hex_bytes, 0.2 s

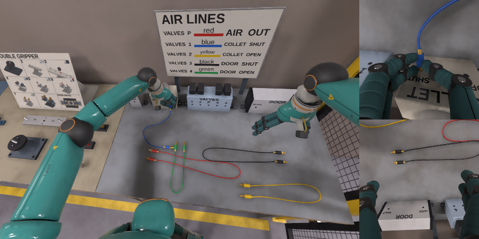R 284 522 263, 0 100 0, -99 0 12, 126, tips 0 -75 146, 12 74 147, -12 74 147. L -104 669 503, 23 96 15, -96 20 20, 4, tips 0 12 145, 12 -10 146, -12 -8 146. Base. Camera 732, -7 85 53, 100 8 0

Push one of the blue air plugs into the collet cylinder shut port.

8008008008008008000008008008008008008008008008007EE7FE800800800800FFF800800800800800800800800800800800800
